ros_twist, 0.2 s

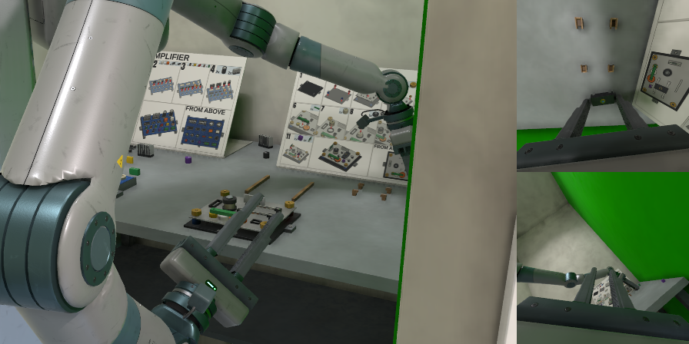R 221 -216 169, 81 36 46, 59 -43 -69, 30. L 782 42 20, 24 -24 -94, 71 71 0, 64. Base. Camera -197 -957 512, 46 83 -31, 88 -48 1

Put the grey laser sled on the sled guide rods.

right_twist: {linear: {x: 0.000, y: 0.000, z: 0.000}, angular: {x: 0.00, y: 0.00, z: 0.00}}
right_gripper: {position: 0.030}
left_twist: {linear: {x: 0.000, y: 0.000, z: 0.000}, angular: {x: 0.00, y: 0.00, z: 0.00}}
left_gripper: {position: 0.024}
cmd_vel: {linear: {x: 0.000, y: 0.000}, angular: {z: 0.00}}
